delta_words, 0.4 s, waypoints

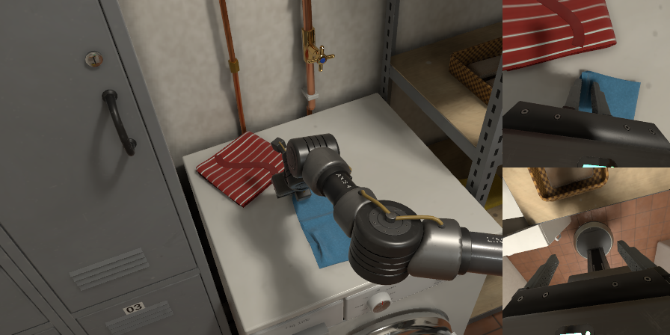R 629 626 785, 0 100 0, 94 0 33, 110. L -8 901 802, -10 86 50, 96 -4 27, 19. Camera 918, -9 71 70, 99 13 0

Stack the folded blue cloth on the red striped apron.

R right 0 L right 8 down 1 away 3 close 16
